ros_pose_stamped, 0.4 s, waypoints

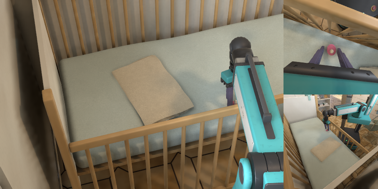R 303 -436 25, -11 8 -99, 58 81 0, 57. Camera -7 692 1350, 37 -55 -74, -86 -51 -5
pose: {position: {x: 0.3035, y: -0.4361, z: 0.0249}, orientation: {x: -0.304, y: -0.950, z: -0.020, w: 0.064}}
gripper: {position: 0.0570}

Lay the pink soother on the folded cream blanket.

pose: {position: {x: 0.3017, y: -0.4372, z: 0.0249}, orientation: {x: -0.308, y: -0.949, z: -0.023, w: 0.065}}
gripper: {position: 0.0170}
